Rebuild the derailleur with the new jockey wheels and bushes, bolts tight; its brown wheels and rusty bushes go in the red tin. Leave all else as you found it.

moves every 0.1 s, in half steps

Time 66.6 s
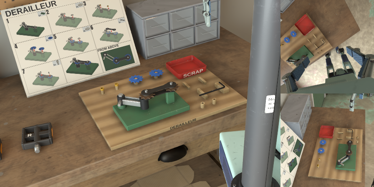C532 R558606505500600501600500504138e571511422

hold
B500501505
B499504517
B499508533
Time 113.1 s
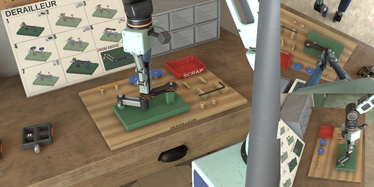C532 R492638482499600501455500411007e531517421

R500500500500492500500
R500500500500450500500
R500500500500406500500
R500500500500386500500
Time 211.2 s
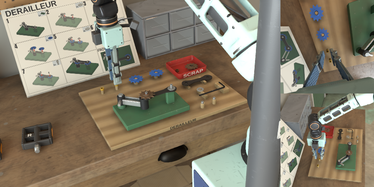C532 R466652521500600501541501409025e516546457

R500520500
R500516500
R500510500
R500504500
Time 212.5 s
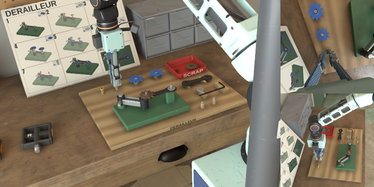C532 R466653521500600501541501409012e515547458

R510472492
R523468486
R545466471
R563464456
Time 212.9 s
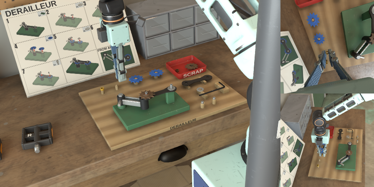C532 R473646516499600501541501409012e520540454

R573462449
R576464450
R578468449
R575474448
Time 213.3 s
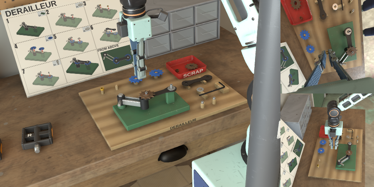C532 R490639505499600502541502409012e531526442

R577480447
R579486447
R570494452
R560498460
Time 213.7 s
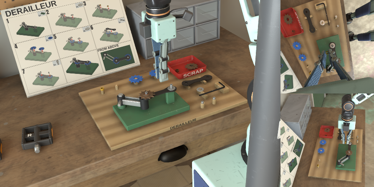C532 R506637494499600501541502409012e541517431

R541502473
R524502483
hold
R502500499
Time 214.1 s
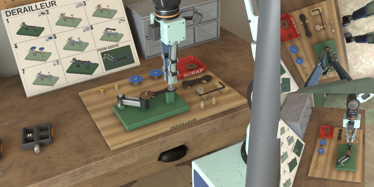C532 R510637490500600501541501409012e545515427

hold
hold
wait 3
R500506500
R500510500
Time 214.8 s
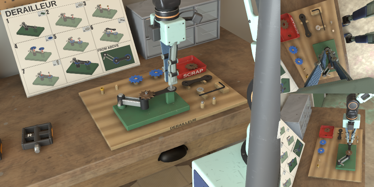C532 R510638490500600501541501409012e544515428

R500510500
R500506500
R500506500
R500506500
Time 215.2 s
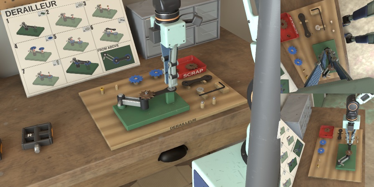C532 R510639490500600501541501409012e544516429

R500504500
hold
hold
R500508500
R500512500
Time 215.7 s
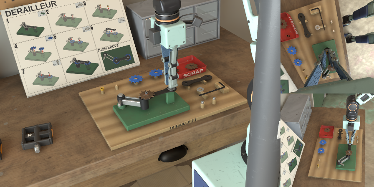C532 R510640490500600501541501409012e544516429

R500510500
R500506500
hold
hold
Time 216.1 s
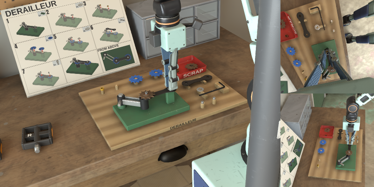C532 R510642490500600501541501409012e543516430

hold
R500500500500500500511
hold
hold
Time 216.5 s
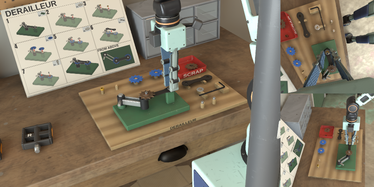C532 R510642490500600501541501409023e543516430

hold
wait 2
R500488500
R499478503
R496474512
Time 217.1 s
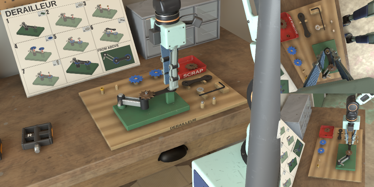C532 R510639491500600501541501409023e544516429

R493478528500500500539
R486490558
R480504581
R476518593
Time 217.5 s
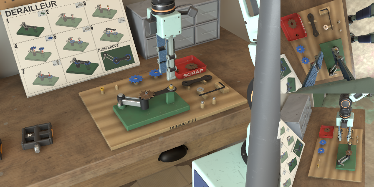C532 R507637502500600501541501409043e541519436

R475528598e474550581
R476538595
R478544593
R477540585
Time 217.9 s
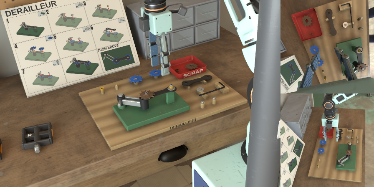C532 R502644523500600500541500409062e534532454

R482536574
R488526555
R491516535
R495506515
